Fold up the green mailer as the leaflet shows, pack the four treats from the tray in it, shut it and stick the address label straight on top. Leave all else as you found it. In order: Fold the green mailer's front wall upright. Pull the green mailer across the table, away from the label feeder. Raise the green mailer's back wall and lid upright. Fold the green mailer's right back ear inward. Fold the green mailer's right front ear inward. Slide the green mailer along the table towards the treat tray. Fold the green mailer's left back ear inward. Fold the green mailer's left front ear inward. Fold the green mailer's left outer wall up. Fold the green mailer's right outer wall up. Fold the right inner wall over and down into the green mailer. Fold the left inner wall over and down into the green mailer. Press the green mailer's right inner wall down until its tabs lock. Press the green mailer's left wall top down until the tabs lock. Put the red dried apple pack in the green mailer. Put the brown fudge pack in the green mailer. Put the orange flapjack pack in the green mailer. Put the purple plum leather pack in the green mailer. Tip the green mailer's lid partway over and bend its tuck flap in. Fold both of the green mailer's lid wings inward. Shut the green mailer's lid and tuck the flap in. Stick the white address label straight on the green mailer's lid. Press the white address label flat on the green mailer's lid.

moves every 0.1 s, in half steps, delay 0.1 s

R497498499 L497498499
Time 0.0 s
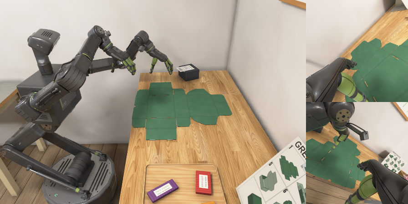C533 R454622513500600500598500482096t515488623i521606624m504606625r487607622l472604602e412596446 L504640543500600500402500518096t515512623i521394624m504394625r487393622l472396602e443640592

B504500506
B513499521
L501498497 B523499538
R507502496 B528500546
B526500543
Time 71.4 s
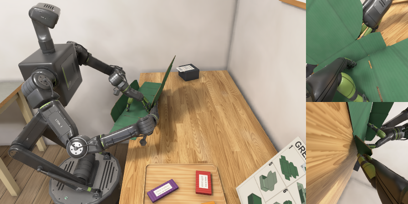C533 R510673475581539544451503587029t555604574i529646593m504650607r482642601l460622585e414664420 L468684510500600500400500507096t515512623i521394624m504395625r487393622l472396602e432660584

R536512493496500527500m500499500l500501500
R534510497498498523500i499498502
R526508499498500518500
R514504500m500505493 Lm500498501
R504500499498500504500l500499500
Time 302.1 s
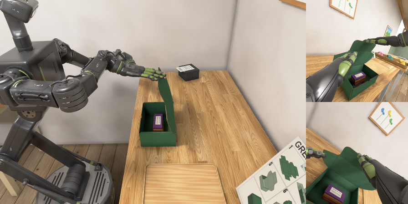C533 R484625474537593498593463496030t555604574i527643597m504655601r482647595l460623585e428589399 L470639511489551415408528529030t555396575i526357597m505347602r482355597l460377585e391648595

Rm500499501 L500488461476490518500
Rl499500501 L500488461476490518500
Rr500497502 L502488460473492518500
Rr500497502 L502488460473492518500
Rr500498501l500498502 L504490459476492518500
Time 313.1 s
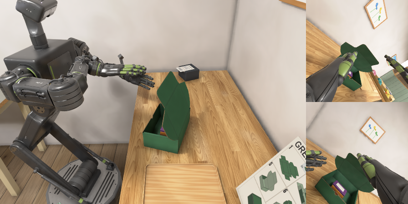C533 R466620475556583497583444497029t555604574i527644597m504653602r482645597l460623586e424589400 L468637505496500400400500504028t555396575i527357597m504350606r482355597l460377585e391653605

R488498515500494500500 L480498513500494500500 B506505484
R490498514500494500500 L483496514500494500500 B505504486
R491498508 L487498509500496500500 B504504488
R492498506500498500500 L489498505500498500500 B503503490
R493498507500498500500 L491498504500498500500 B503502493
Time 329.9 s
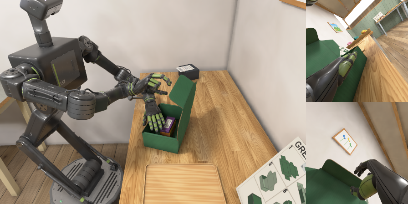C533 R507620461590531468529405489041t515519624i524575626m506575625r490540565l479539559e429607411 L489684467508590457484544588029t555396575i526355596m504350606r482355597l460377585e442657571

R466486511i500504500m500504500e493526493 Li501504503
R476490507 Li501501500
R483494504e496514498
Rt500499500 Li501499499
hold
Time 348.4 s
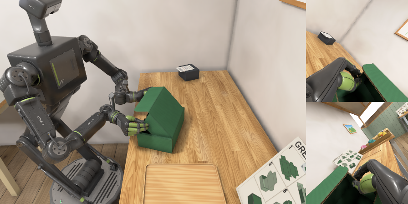C533 R483655439599515495497484401000t515539624i522553625m507552625r490543556l478542551e395655405 L503654494584515447445513417000t516460624i524446627m506448625r490457556l478458551e438659571

hold
R502506503 L498500494t499477490i496517493m500507496
R501506502e488508501 L499500498t499493498i499505498m500502499
R501504502t496532483i499487494e483512504 L497500499t500501500i500499500m500499500
R501504502 L495498503
R502502503499496503500 L481492515t500502500i500498500m500497500
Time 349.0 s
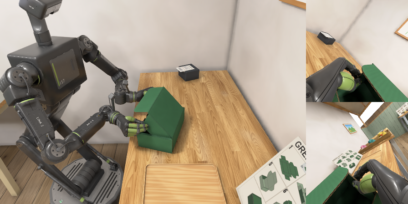C533 R483655438599515495497485401000t515539624i522552625m506551625r490543556l478542551e393657406 L503654494583515446445513418000t516461625i523444627m506447625r490457556l478458551e438659572

Rt497532483i498490496 L466488528502502499500t500504500i500496500m500496500e492492534
L463484535505506497500t500517500i501485499m500482500r500502504l500502504
L471484536508510497500t499505500i501493498m500493500r500501504l500501503
L478484539511512495500t499513500i500487499m500486500r500502507l501502506
L480484542513514494500t499502500i500498500m500497500
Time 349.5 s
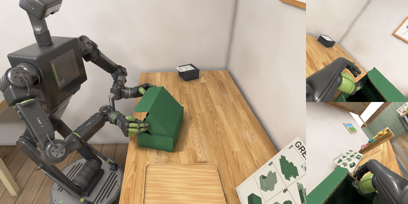C533 R484655439599515496498485401000t515539624i524552624m506551625r490543556l478542551e393657406 L496652500581517443441516421024t516473625i524433626m506434625r490458559l478460553e436656581

L484482544513514494500t500507500i500494500m500493500r500500503l500500503
L487482545511514495500i500499500m500497500r500500502l500500502
L491486537509512496500r500500502l500500502
L496490527508508497500r500501503
L497492514r500500502
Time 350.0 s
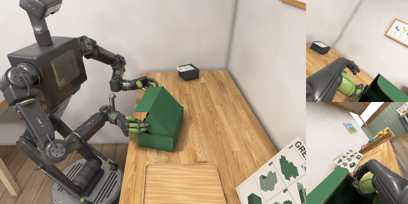C533 R484655439599515496498485401000t515539624i524552624m506551625r490543556l478542551e393657406 L492648511574520436433527431036t515479625i524428626m506427625r490459564l478460558e433643599

L498496504r500501501l500500501
hold
hold
L499492498506506498500t500499500i500501500m500501500
Ri498491497m498483489 L500486500511514495500t500498500
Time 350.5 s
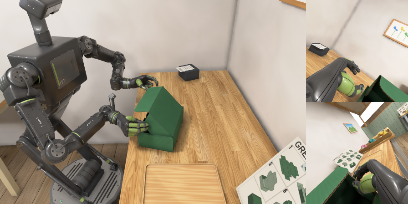C533 R484655439599515496498485401000t515539624i524552624m506551625r490543556l478542551e393657406 L492647513573521435432529433037t515479625i524428626m506427625r490460566l478461560e433641601

L499480503517520493500t500493499i500504499m500503499r500500499l501500499e508448530
L499474503522522493500t500496500i500503500m500504500r500499500l501500500
L500472500523524492500t500491498i500505499m500504499r500500499l500500499
L502472499522526490500t500499500i500503500m500503500r500500501l500500501
L502474499522526493500t500493498i500504499m500503499r500500499l500500499
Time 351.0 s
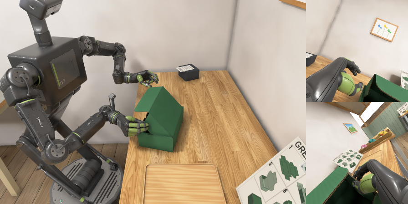C533 R484655439599515496498485401000t515539624i524552625m506551625r490543556l478542551e393658406 L492642513561529426423544454024t515472624i524433625m506432625r490460565l479461559e434628609

L500474500522526493500t500500501i500502501m500503501r500500501l500500501
L500474500523526492500t500493498i500503499m500503499r500500499l500500499
L502474499523526492500t500501501i500502500m500503500r500500501l500500501
L501476497523526492500t500494499i499504499m500504499r500500499l500500499
L501478497522526490500t500501501i500502501m500502501r500500501l500500501
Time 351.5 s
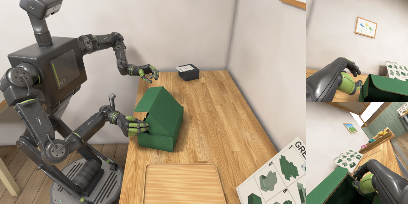C533 R484655439599515496498485401000t515539624i524552625m506551625r490543556l478542551e393658406 L492636513544541421419556484016t515468623i524437625m506436624r490460566l479461559e431612616

L502478499522526490500t501493498i500503499m500503499r500500499l500500499
L501478497523526492500t500501501i501501501m500501501r500500501l500500501
L502478492523526492500t500495499i500502499m500503499r500500499l500500499
L506480487523526492500t499502502i500501501m500501501r500500501l500500501
L508480483522524493500t500494499i499503499m500503499r500500499l500500499
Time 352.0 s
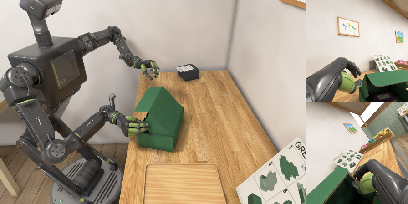C533 R484655439599515496498485401000t515539624i524552625m506551625r490543556l478542551e393658406 L493632512529556422424562516009t515464623i524440625m506440625r490460566l479461559e428602618

L510480479522524493500t500502501i500501501m500501501r500500501l500500501
L508484480517518493500t500495498i500502499m500503499r500500499l500500499
L505486482511514495500t500503501i501498501m500499501r500500501l500500501
L503490483509512496500i500499500m500499500
L503490483509510496500i500499501m500499501
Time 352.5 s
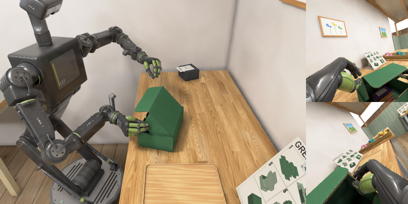C533 R484655439599515496498485401000t515539624i524552625m506551625r490543556l478542551e393658406 L495628507519566427432562538006t515462623i524441625m506442625r490460566l478461559e432603617

L503490483509510496500t500501500
L502490482509510496500t500495498i500503499m500503499r500500499l501500499
L503490483509510496500t500499500i500502500m500501500r500500499l501500500
L503492483509510496500t500501501i500501500
L505490482508510497500
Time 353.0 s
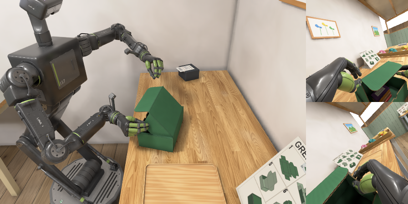C533 R484655439599515496498485401000t515539624i524552625m506551625r490543556l478542551e393658406 L496627503514571431438560550005t515462624i524443625m506443625r490460566l479461560e437597614

L505492482509510496500t500500501i500501500m500501500
L509490477513514494500t500499500
L513488469517518493500t500498500
L518486462520522491500i500501500m500501500e543402435
Re494502502 L519490456523524492500i500501500e543418428
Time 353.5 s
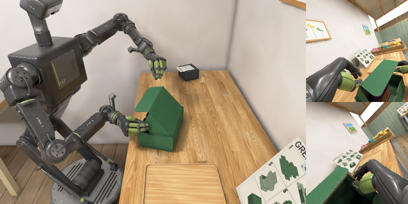C533 R484655439599515496498485401000t515539624i524552625m506551625r490543556l478542551e393658406 L499625497509578438448556564005t515463625i524443625m506443625r490460566l479461560e446581606

L518496452523526492500m500501500
L520500448523524492500e540444413
L524504438523524492500e541460407
L527514429522524493500t500498500i500501500m500501500
L530524422520524491500t500494500i500505500m500505500e547498398
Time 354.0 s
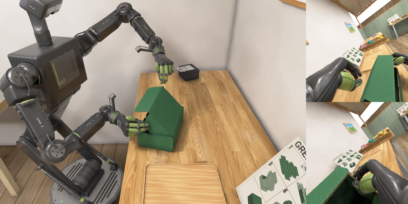C533 R484655439599515496498485401000t515539624i524552625m506551625r490543556l478542551e392658406 L506626484503589455470543585003t515462625i524444625m506444625r490460566l479461560e457563584

Rt497533482m498484490 L530528419520524491500e547516401
L525534426520524491500t500497499i500501500m500501500e540528406
L515538437520522491500t501488496i499505498m500504498r500500499l500500499e530532415
L499546452514516493500t502476489i497511495m499510494r500500497l500500497e524538443
L485554467507508496500t504467482i496517492m498516491e521544474
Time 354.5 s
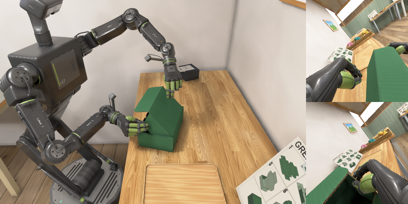C533 R484655439599516496498485401000t515539624i524552625m507551625r490543556l478542551e392658406 L512636466501596473492527596000t515456624i524448625m506448625r490460565l479461559e468567558

L479552483t504468482i495517492r500500497l500500497
L479540495r500500497l501500498
L486522500l501499498
Lr500500497l500499498
Lt503473484i493513493r500500497l500500498
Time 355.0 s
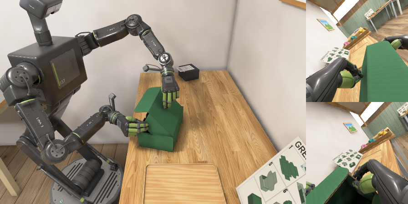C533 R483656439599516496498485401000t515539624i524552625m507551625r490543556l478542551e392658406 L509646462502597474494526596000t516451622i526451625m507450624r490460561l479460555e471574555

Lt503473485i493513494m498513492l500500498
Lr500499498l500499498
Rt500529486i498492497m498485491 L495502503t503473484i493512494m498514492l500499498
R499498498t498514494i499496498m499493496 Li495513493
R498496497t500499500i500501500m500501500e494506502 Li495514493r499499499l500499499
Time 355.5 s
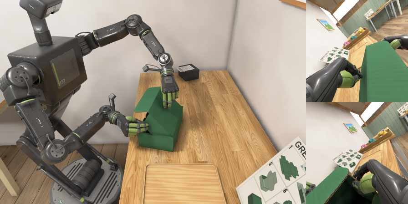C533 R483656439599516496499485401000t515538624i524552625m506550625r490543556l478542551e392658406 L508646462502597474494526596000t515449622i523450625m505450624r490459557l479459552e471574555

Rt500498500i500503500m501503500e489512505 Li497515492l500499499
R496496498t499500499i500501500m500502500 Li498516492r500499499
R483494497t499499499i500502500m500503500e476512504 Lt503476486i494512494m499513492r500498499
R467490493t499498499i500503500m500503500e460520505 Lt503476485
R456486491498500501500t500486500i500516501m500518501r500499502l501498502 Li496513493
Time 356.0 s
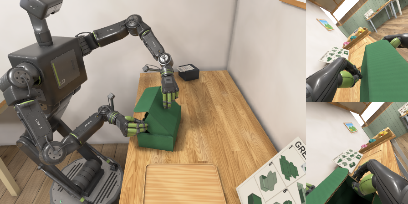C533 R482655438599517497499484401005t515534624i524554625m507553625r490543556l478542551e389660407 L508646462502597474494526596000t515448621i523451624m505451624r490458556l478458551e471574555

R453482491497498502500t500485500i500511501m500514501r500498506l500499503e462510490 Li496514493
R459480489493496504500t501484500i500513501m500515501r500499505l501498506 Li496514493
R466478485488492511500t500498500i500505500m500505500r500499503l500499504 Lt504477486i495512494
R471474478486490514500t500496501i500510500m500509500r500500502 Lt503481488i494510495
R474472476486490514500r500500502l500500502 Li495511494m500505497
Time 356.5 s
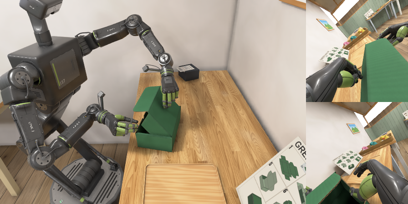C533 R471650435597523500505478403037t515519624i524570626m507571626r490541562l478540556e379662403 L508646462502597474494526596000t516442619i524453624m505458619r490457556l478458551e471574555

R481474479488492511500t500497500r500500502 Li497513494
R488478482491494508500r500500502 Lt506482489m500503500
R492486488r500500502l500500502 Lm500503499
Rr500500502
Li498513493
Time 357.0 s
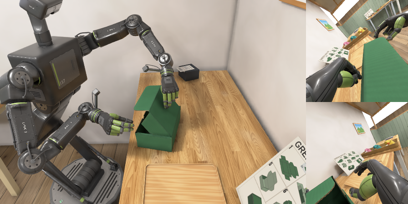C533 R468646430595530503512471405046t515516624i524577626m507577626r490541565l478539559e375656394 L508646462502597474494526596000t514443619i521452624m505459618r490457556l478458551e471574555

Rr500499501l501500500
hold
Li497511494
R497496499498498501500i500501500m499501500
R498486497492496506500
R500472493486492512500t500499500m500502500 Li498512494
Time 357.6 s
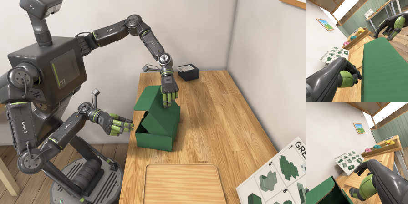C533 R468646430595531503513470406046t515516624i524577626m506577626r490540566l479539559e375656394 L508646462502597474494526597000t514442618i521453623m505459618r490457556l478458551e471574555

R502462492482488517500i500501500
R502458492480484521500t500498500i500501500e515456461
R500456493478484522500
R498458497476484521500i500502500m500501500
R500462500476484521500
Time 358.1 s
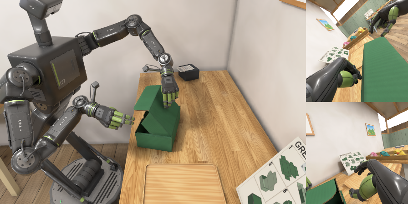C533 R468636428588548507530457415049t515514624i524579626m507579626r490540566l479539559e378647386 L508646462502597474494526596000t514442618i522453623m505459618r490457556l478458551e471574555

R500466500476484521500t500498500m500502500
R499472503477482523500
R500474507477482523500t500498500i500502500e523456480
R501476523476484521500
R502480539476484521500t500498500i500502500m500502500
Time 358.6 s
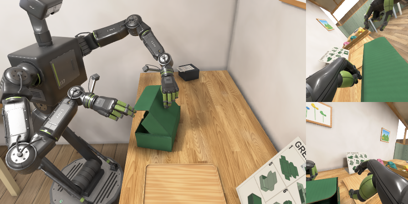C533 R468629429575566507552448432053t515513624i524581626m507581626r490540566l479539559e383637379 L508646462502597474494526596000t514442618i522453623m505459618r490457556l478458551e471574555

R503480555478484522500
R505482564478484522500t500498500i500502500m500502500e580476533
R503484573477484523500
R504486574477484523500t500498500m500501500
R505492572477484520500
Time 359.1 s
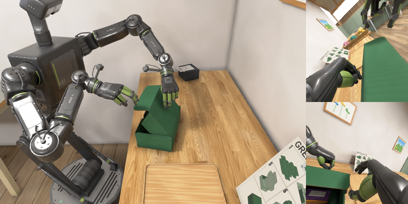C533 R469626445559581501572449453058t515510624i524583626m507583626r490540566l479539559e402631386 L508646462502597475494526597000t514442618i522453623m505459618r490457556l478458551e471574555

R505500569479486519500e566474552
R508510569481486518500
R512520569484488516500
R514530563484488516500
R510532551487490513500
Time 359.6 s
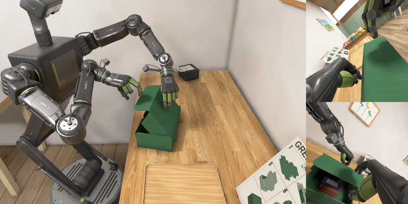C533 R471629463545589492585455471059t514509624i524584626m507584626r490540566l479539559e419626402 L508646462502597474494526596000t514442618i522453623m505459618r490457556l478458551e471574555

R505530533
R501526516498498501500
R499514506
hold
R497498499
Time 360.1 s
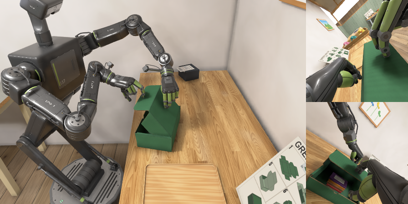C533 R472636470541591489587457477059t515509624i524584626m507584626r490540566l479539559e422628409 L508646462502597474494526596000t514442618i522453623m505459618r490457556l478458551e471574555

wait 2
R496504501
R492510503501500497500e498502497
R489518505499500496500 L497498499503500501500t504491495i499507497m500499501r500501502l500501501
R489524505499498496500 L497498502504502499500t502508503i501497501m501491505r500501504l501501503
R489528505499498496500 L496500508509504499500t501520506i502491502m501485507r500503507l501503506e500496493
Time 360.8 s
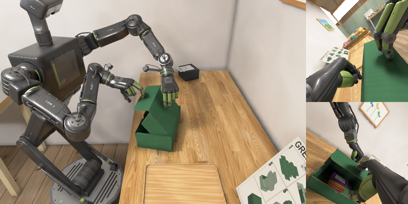C533 R471638470543590489587456477060t515509624i524584626m507584626r490540566l479539559e422628408 L508646463501597475494525597000t514442618i522453623m505459618r490457556l478458551e471574555

R488528503498500494500 L494504513514504500500t500522506i501490502m501484507r500502508l501502507
R489528502497500492500 L492504517516504502500m501484507
R491528501497500492500m499500499 L491504516514504500500i501491502m501484507r500500502e499492491
R494528499499500491500 L488504508510504501500i501491503r500500501l500500501
R496528498499500491500 L487506499506502501500
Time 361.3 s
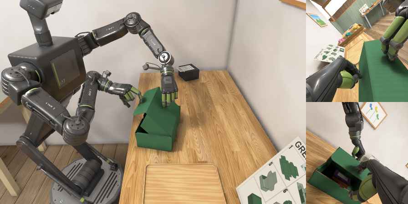C533 R469646471548587488584450478060t515509624i524584626m507584625r490540566l479539559e419633408 L507648466501599486498514599000t515444617i523451622m505458618r490460565l479461559e470571553

R496530498496500491500 L486506493e502508496
R497530499498500489500i500501500 L485506488
R499530498498500489500i500502500m501500501e492510498 L484508484
R499528498498500489500 L483508478e504508488
R499522498497500492500i500503500 L484508480
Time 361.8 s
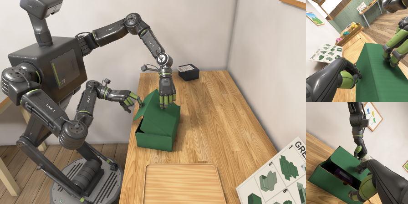C533 R469654471556581486579442480059t515509624i524582626m506584625r490540566l479539559e416637407 L505649465500599488498512599000t515444617i523451622m505457617r490460566l479461559e471572551

R500516500499500496500i500503500 L489506483
R500508500 L493502490
hold
R501498497500500500500i500503500m500502500 L497500499
hold
